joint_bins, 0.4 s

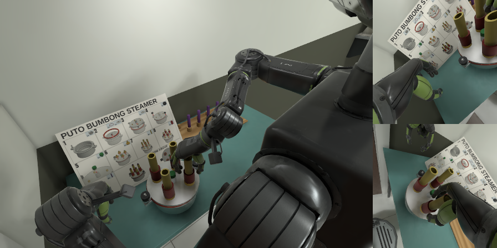R joints 90 5 -100 123 47 -78 88, 315 115 974, 0 -1 -100, 80 60 0, 47, tips 15 16 124, 24 77 125, 6 78 125, -10 40 66, -21 39 59. L joints 8 25 33 126 49 -111 -22, 369 369 972, 0 0 -100, -93 36 0, 41, tips 15 -19 124, 23 -75 125, 6 -75 125, -10 -40 66, -22 -39 60. Torso joints 461. Base. Camera 11 356 1470, 61 -49 -62, -66 -75 -6

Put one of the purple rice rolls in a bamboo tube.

140 130 140 131 145 125 124 123 128 128 128 128 128 128 128 128 128 128 128 128 128 128 128 127 127 128 128 127 130 127 108 128 128 128 128 128 128 128 128 128 128 128 128 128 128 128 130 128 128 128
